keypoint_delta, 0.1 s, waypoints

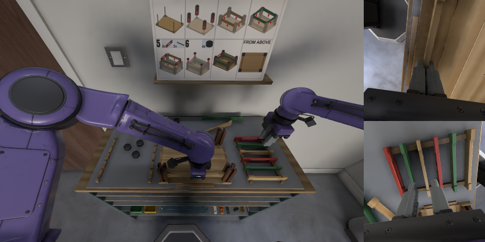R 354 459 326, 0 100 0, -1 0 -100, 26. L 53 534 210, 0 100 0, 0 0 100, 7. Base. Camera 591, 0 72 69, 100 0 0

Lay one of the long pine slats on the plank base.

R500500501499501499499501499 L500514501500500491501500505 B500500500
